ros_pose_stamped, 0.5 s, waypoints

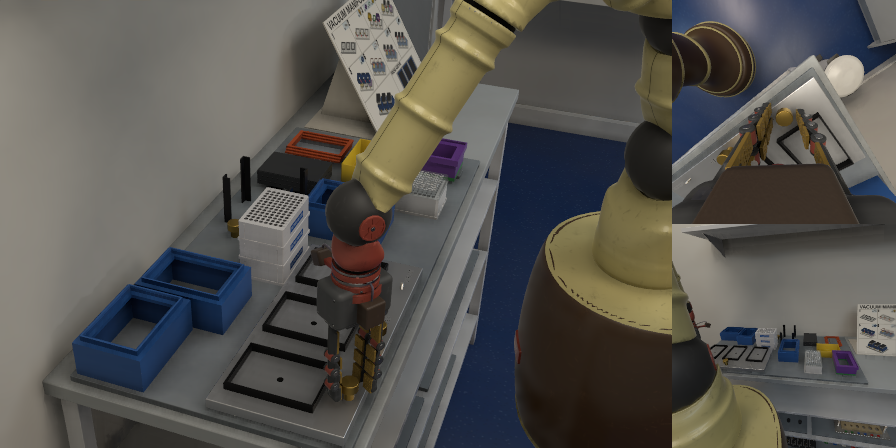R 474 237 927, 0 0 -100, 76 65 0, 39. Base. Camera 443 1133 1752, 5 -84 -53, -100 -8 3
pose: {position: {x: 0.4738, y: 0.2366, z: 0.9275}, orientation: {x: 0.420, y: 0.908, z: -0.001, w: 0.001}}
gripper: {position: 0.0392}
base: {forward: 0.0000, left: 0.0000, turn_left: 0.000}

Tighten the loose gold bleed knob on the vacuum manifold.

pose: {position: {x: 0.4740, y: 0.2370, z: 0.9278}, orientation: {x: 0.422, y: 0.907, z: -0.001, w: 0.000}}
gripper: {position: 0.0213}
base: {forward: 0.0000, left: 0.0001, turn_left: 0.000}
